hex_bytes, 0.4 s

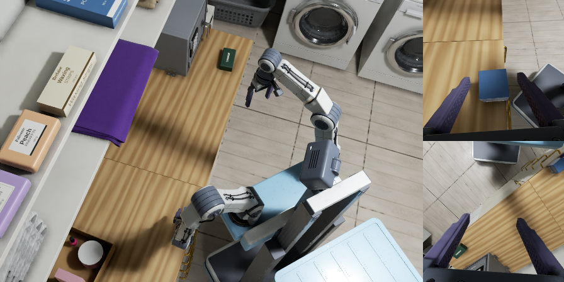R 300 1464 981, 0 100 0, -88 0 -48, 80. L 61 1877 657, 15 73 67, 98 0 -21, 80. Camera 2822, 7 88 47, 100 -8 0

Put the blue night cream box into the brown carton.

8008008008008008000006327E8B65800800800000
